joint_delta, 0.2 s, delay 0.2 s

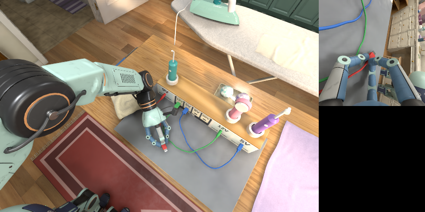R joints 3 69 69 138 -77 28, 489 -188 38, -47 -63 -62, -88 27 39, 5, tips 0 -16 145, -2 0 137, -12 8 145. Torso joints 322. Base. Camera 364 -270 661, 37 25 -89, 51 -86 -3

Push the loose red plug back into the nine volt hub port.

R507486493496489479495t500517490i497500499m516478484 B500500500
